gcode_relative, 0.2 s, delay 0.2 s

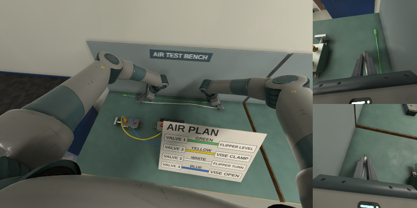R 698 -359 20, 8 -64 -76, -99 -12 0, 11. L 649 239 22, -8 64 -77, 99 12 0, 11. Base. Camera 131 12 727, 58 11 -81, 18 -98 0

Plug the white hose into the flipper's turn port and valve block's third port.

T1 G91 G1 X-15.7 Y-1.5 Z37.2 A5.9 B2.7 C2.0 S0.3
T2 G91 G1 X-14.4 Y-4.7 Z36.4 A-6.4 B1.7 C-3.4 S0.0
